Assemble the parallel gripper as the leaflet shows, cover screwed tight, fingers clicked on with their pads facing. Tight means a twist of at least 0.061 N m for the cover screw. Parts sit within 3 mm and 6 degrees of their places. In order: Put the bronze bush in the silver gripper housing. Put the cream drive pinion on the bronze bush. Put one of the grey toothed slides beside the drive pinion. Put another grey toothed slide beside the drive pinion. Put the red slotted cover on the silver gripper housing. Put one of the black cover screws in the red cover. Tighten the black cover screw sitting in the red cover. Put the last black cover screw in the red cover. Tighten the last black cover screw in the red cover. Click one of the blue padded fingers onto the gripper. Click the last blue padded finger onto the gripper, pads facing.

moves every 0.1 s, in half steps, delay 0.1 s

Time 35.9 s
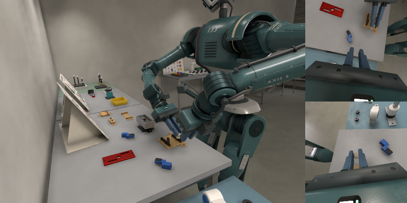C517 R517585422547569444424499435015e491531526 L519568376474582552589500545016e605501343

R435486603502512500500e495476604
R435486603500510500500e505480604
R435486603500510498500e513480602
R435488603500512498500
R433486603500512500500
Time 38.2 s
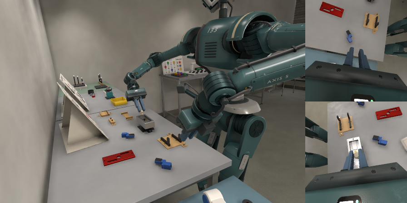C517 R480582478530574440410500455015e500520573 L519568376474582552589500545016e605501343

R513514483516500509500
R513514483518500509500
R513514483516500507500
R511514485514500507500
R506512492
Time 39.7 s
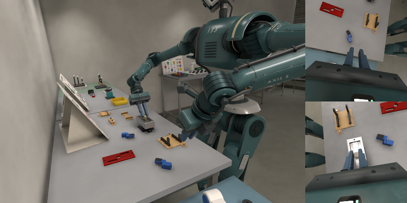C517 R483588475529576442411500455015e499521571 L519568376474582552589500545016e605501343

R498500502480500491500
R498500500488500495500
hold
hold
hold
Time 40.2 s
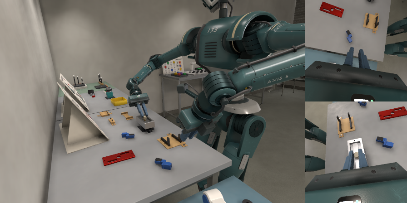C517 R482588475532568435411500455015e501524572 L519568376474582552589500545016e605501343

hold
hold
R504502500
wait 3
R500506500
R500514500
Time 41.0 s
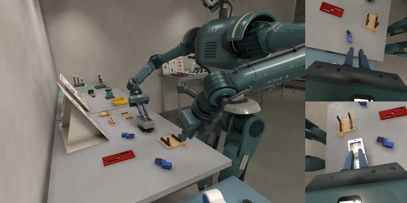C517 R483588475532568435411500455015e501524572 L519568376474582552589500545016e605501343

hold
hold
R500502500
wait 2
R500502500500500500510
R500502500500500500507
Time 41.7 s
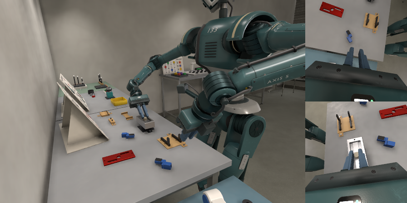C517 R483589475533568435411500455015e501525572 L519568376474582552589500545016e605501343

hold
hold
hold
hold
R500484498
R502468494
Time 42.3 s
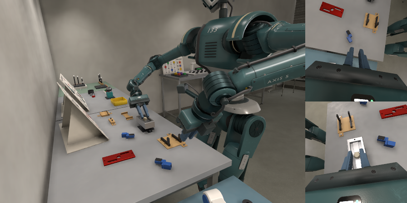C517 R483589475533568435411500455022e501525572 L519568376474582552589500545016e605501343

R511466473
R526478451
R541494424498500498500
R552504408e472512445
R557510397496500498500e469514433
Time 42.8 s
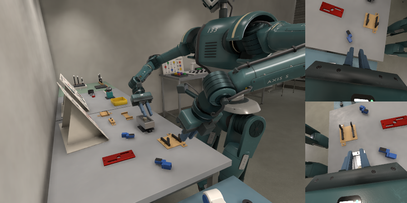C517 R491584461533568434411500455022e497525565 L519568376474582552589500545016e605501343

R555510395
R555510397498500498500
R552508402498500498500
R546510414
R539510430498500500500
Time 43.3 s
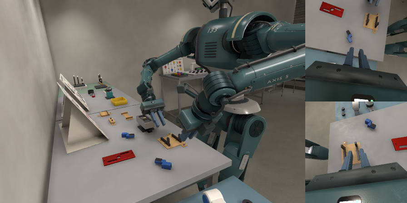C517 R505587435534566433411500455022e491530544 L519568376474582552589500545016e605501343

R526514455
R511518477498500500500
R504514494
hold
R500500500
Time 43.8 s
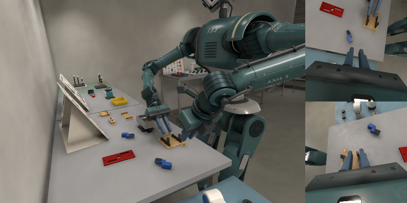C517 R509590429534565432411500455022e491532538 L519568376474582552589500545016e605501343

hold
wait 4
R500508494
R500518490500502500500
R501524488
R504524490
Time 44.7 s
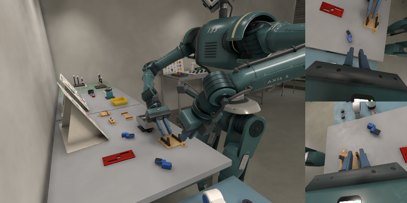C517 R509593427534565432410500455022e492534536 L519568376474582552589500545016e605501343

R506524492
R506520492
R504512496
hold
hold
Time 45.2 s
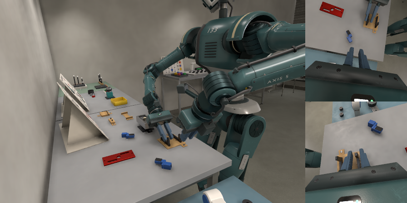C517 R510597425534565432410500455022e493537534 L519568376474582552589500545016e605501343

hold
R500500500500500500478
hold
hold
hold
hold
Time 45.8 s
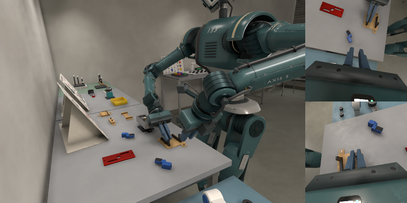C517 R510597425534565432411500455007e493537534 L519568376474582552589500545016e605501343

hold
R500482500
R498462500
R496448506
R493444514
R487450529
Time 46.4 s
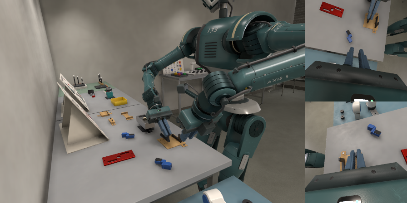C517 R510589426534565432410500456007e491531537 L519568376474582552589500545016e605501343

R480458545
R469472571
R458482592e514478587
R453490606
R453490606
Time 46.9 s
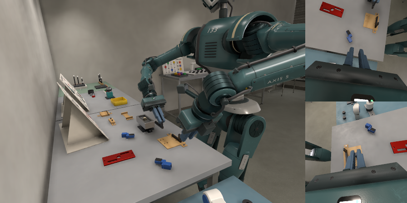C517 R502581443533565432410500456007e493525556 L519568376474582552589500545016e605501343

R455494606
R454494602
R458494590
R467498574
R480510545
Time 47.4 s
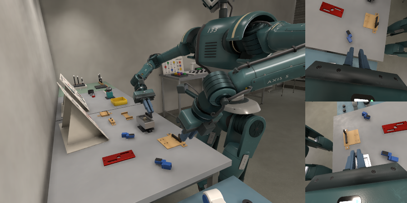C517 R490579469534565432410500456007e501522574 L519568376474582552589500545016e605501343

R491518522
R496514506
R498506502
hold
hold
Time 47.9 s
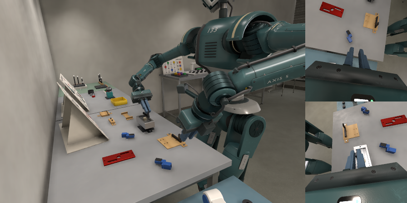C517 R488581474534565432410500455007e502523575 L519568376474582552589500545016e605501343

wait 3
R504498492
R507498484
R507502484502500500500
R505504488
R504506494
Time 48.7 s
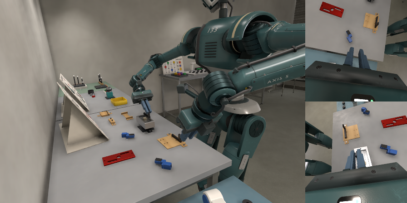C517 R489582471534565432410500455007e501523573 L519568376474582552589500545016e605501343

R502508498
R500510502
R500508500
R500506500
hold
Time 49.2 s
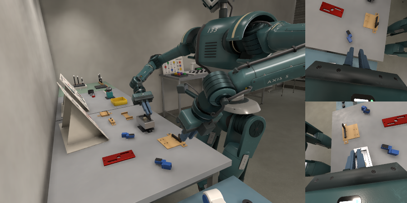C517 R489584471534565432410500456007e501524572 L519568376474582552589500545016e605501343

hold
hold
R500504500
R500510500
R500512500
R500512500
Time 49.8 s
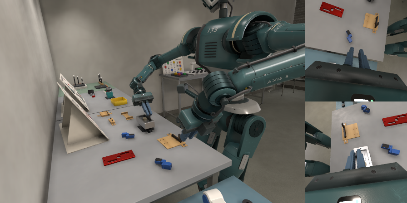C517 R489585471534565432410501456007e502525572 L519568376474582552589500545016e605501343

hold
hold
hold
R500500500500500500513
hold
hold
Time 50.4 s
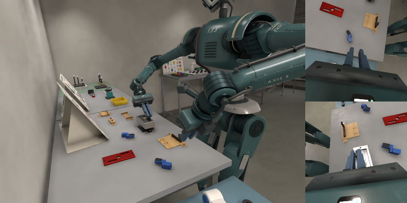C517 R489586471534565432410500455014e502526572 L519568376474582552589500545016e605501343

hold
hold
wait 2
R500480500
R502462498e494474508
R510456490502500502500e492472506
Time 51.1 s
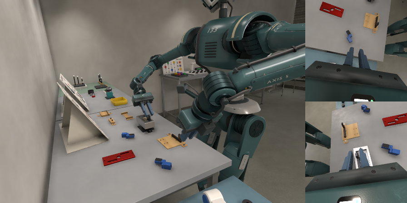C517 R489582470534565432410500456020e501523573 L519568376474582552589500545016e605501343

R521464475e488480495
R544486450506500502500e481494477
R563512427508500504500e470506449
R574526413508500504500e463510430
R574526411508500504500e462510418
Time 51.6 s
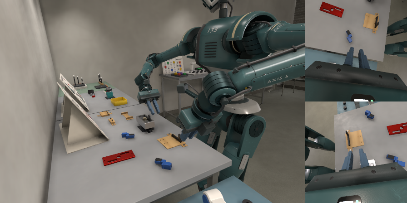C517 R502581456532570436410500456020e495522563 L519568376474582552589500545016e605501343

R574524415510502506500e466512409
R572524417508502506500e474518405
R563522427508502504500
R551520440506502502500
R532522463504500502500
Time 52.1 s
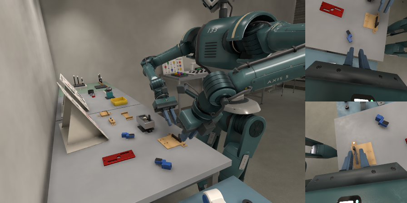C517 R520587436529575441410500456020e489527540 L519568376474582552589500545016e605501343

R517522481
R506516494
hold
hold
hold
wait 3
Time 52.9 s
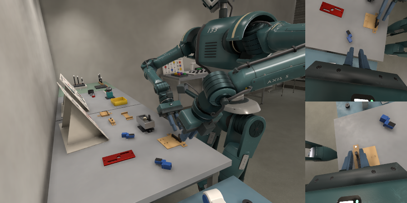C517 R522590434529576442410500456020e490529537 L519568376474582552589500545016e605501343

R502512498500500500503
R504526494
R508532492
R508530492
R506526492
R506524492
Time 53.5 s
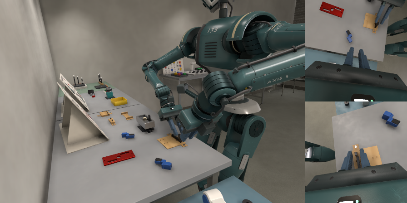C517 R523596432529576442410500456023e492533534 L519568376474582552589500545016e605501343

R504514496
hold
R500500500
hold
R500500500500502500477
hold
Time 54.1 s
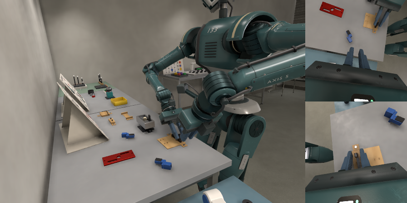C517 R524599431529576442410500456023e492535534 L519568376474582552589500545016e605501343

hold
hold
hold
hold
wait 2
R500480500
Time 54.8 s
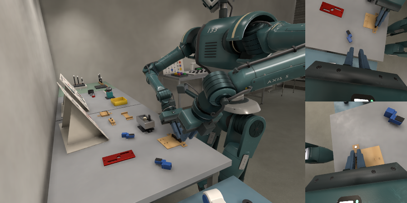C517 R524599432528576441410500457007e492535534 L519568376474582552589500545016e605501343

R498458500502500500500e486474499
R492446498504504498500e482464497
R484444497508508496500e484464495
R468450493516518491500
R454462490525530487500
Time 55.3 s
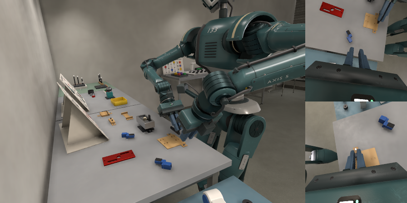C517 R520586431527579445407505463007e489527533 L519568376474582552589500545016e605501343

R433478489535546480500
R421488489543560478500
R418494494545568482500
R422494499545570486500
R426494507544572490500
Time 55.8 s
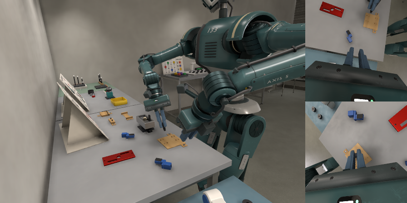C517 R501583429517592466405525521007e486519522 L519568376474582552589500545016e605501343

R431492513542574492500
R437492521538574498500
R443492527536576502500
R449494532534576506500
R456492536534578510500e503472470
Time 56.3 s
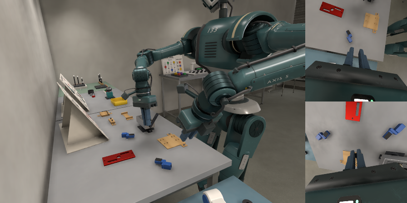C517 R485581434503600493442508581007e486512512 L519568376474582552589500545016e605501343

R460492544533578515500e501468474
R466490548529578519500e501476484
R472490555525576523500e500484490
R479488561525576527500e498480500
R483488567523576533500e498482502
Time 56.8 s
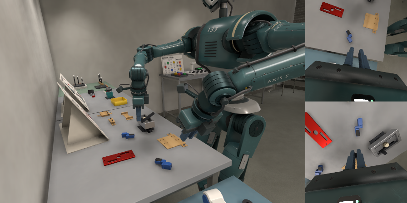C517 R476579448489597521510480597007e486506508 L519568376474582552589500545016e605501343

R487486573522574537500
R493486578518572541500
R500490584516570543500
R506488588514568547500
R510492588512562548500e493486524
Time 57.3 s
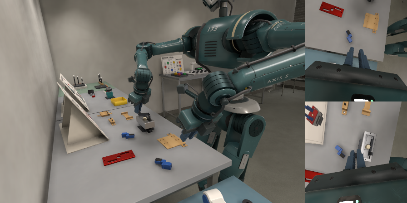C517 R474575468476585547573484566007e485503513 L519568376474582552589500545016e604500343

R511506572510546538500e496482510
R510522550507532526500e500494500
R505530526503518514500e502512494
R502534510502508506500
R500520502
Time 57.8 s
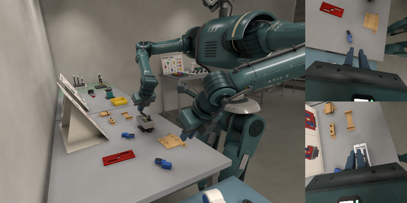C517 R476581480472576558590499544007e485503514 L519568376474582552589500545016e604501343

R500508500
hold
hold
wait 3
R496504508
R493508516
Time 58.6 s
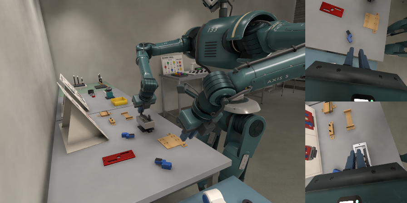C517 R476582480472576558590500544007e485504515 L519568376474582552589500545016e605501343

R491510518
R491510516
R494510508
R498510502
R500510500
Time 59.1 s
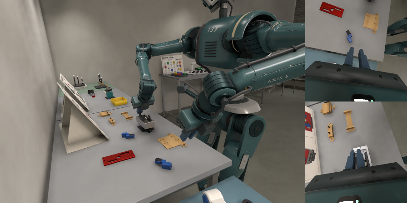C517 R474584484472576558590499544007e484505517 L519568376474582552589500545016e605501343

R500508500
hold
R500502500
hold
R500500500
hold
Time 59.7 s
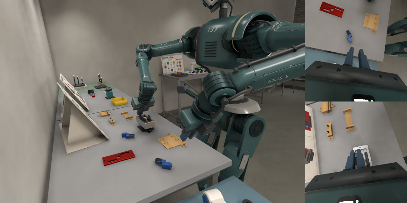C517 R474586484472576558590499544007e485506517 L519568376474582552589500545016e605501343

hold
R500504500
R500510500
R500514500
R500512500
hold
R500502500
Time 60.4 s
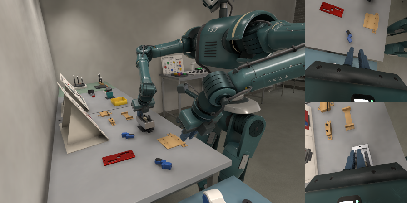C517 R474588484472576558590499544007e485508516 L519568376474582552589500545016e605501343

hold
hold
R500502500500500500513
R500500500
hold
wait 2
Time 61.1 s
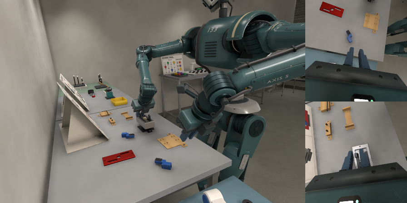C517 R474588484472576559590500544020e485508516 L519568376474582552589500545016e604501343

hold
hold
R500480500 L494502504494510508540
R498460500500498498500 L486506509487522519540
R494452502502488490500 L479510513479536531540
R486460507503474480500 L473514515474548539540
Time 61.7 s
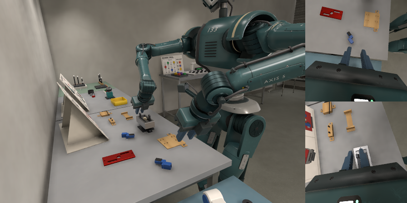C517 R473582484472577558588497547020e484503518 L516569378471583548594514531039e603501343

R475482515504454464500 L467516519466558546534
R465502520508436450500 L463516522460564550500
R459512522510426446500 L461516522456568548500
R457514522508422446500 L461518522454570546500
R459514522506420448500 L461518522452570544500e470512497
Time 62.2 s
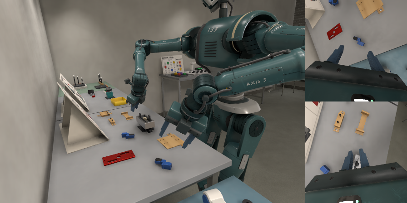C517 R463582489477585547533461586020e483499528 L505574384460584536574553457073e597506342

R459512522506418450500 L463518522452568542500
R459512522504416452500 L463514520450568540500
R459512522502414454500e501492530 L465518522448568536500
R459512522502412456500 L463518522443568535500
R459510522500412460500 L461516522443568533500
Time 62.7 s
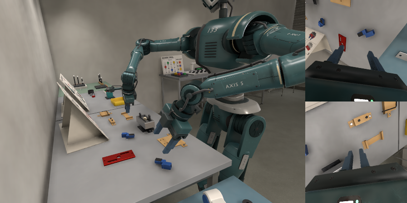C517 R454585494483592536457460581020e483497537 L496578389451584524519537409073e587511343

R459512522498410462500 L461516520441568529500
R459512522498408464500 L461516520439566527500
R459512522497408468500 L463516520437566525500e450512510
R459512520495408470500 L463516522437566523500
R459512522495408472500 L463514522435566519500
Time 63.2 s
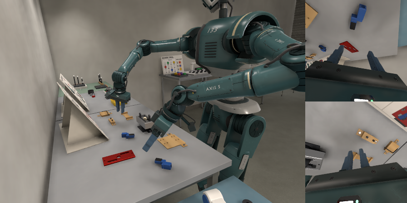C517 R443588500489597522403484520020e484499544 L486583394442581510458480412073e575515345

R459512522495406474500 L463516522433564517500
R459510522493406478500 L463516518433564513500
R459510520489406480500 L463516520430562511500
R461512520489404484500 L463514520428562509500
R461512522489406486500 L465516522428560505500e435498531
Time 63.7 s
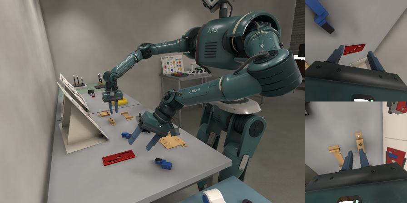C517 R432591505496600508420502440020e485505547 L476587400435576495427436476073e560518351

R465510520490416490500 L463516522428558503500e431492535
R471510515490430492500 L463516522426558501500e430490541
R482514509494454496500 L463516520424558497500
R492518504496476498500 L463514520424556495500
R496514500498490500500 L465514520424552491500
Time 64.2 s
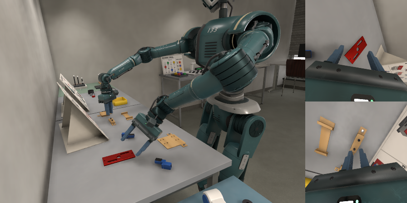C517 R426594509500600500460500408020e485511544 L466591405429568481435449557073e542516362

L467514519423550489500
L469512519431544489500e441484563
L475512515444536491500e458494550
L484516511464522494500e481510529
L492520504482512497500e497524514
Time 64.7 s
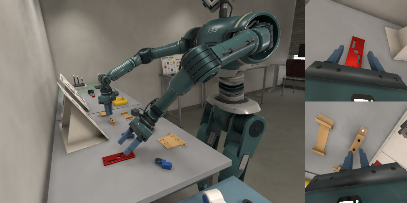C517 R425595509500600500462500408020e485511544 L459595410427561470460497592073e529514375

L498514502494504498500
hold
L500500502500500500500
L500500500
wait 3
L492508498
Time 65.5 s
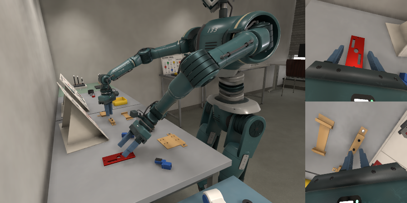C517 R425595509500600500462500408020e485511544 L459596410427561470462500593073e529516376

L486516495
L482520497
L482520497
L486518499
L490516496
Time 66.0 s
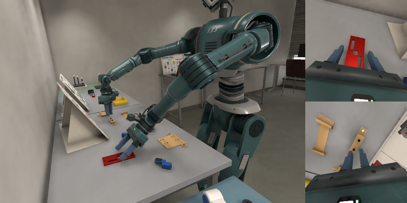C517 R425595509500600500462500408020e485511544 L455601409427561470462500592073e528519378

L492510498
hold
hold
L500500500500498500500
hold
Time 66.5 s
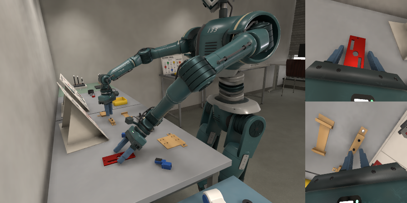C517 R425595509500600500462500408020e485511544 L454602409427561470462500592073e528520379

hold
L500500500500500500460
L500500500500500500460
L500500500500500500460
L500500500500500500460
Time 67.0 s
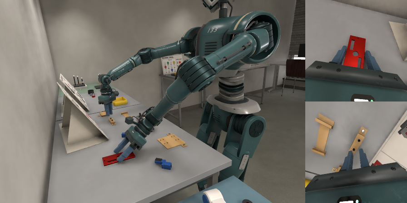C517 R425595509500600500462500408020e485511544 L454602409427561469461500592056e528520379

L500500500500500500490
L500500500500500500490
L500500500500500500490
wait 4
L502482502500502500500
L502466506500506498500
L503460520500516494500
L510468540500528490500
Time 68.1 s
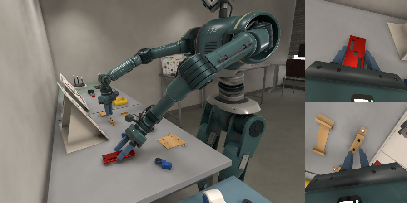C517 R425595509500600500462500408020e485511544 L454598410427562472464500593055e528516377

L515472559501542486500
L519472577501554484500e505466482
L522470585501562486500e503464486
L524470587501564488500e498456494
L524470587504566492500
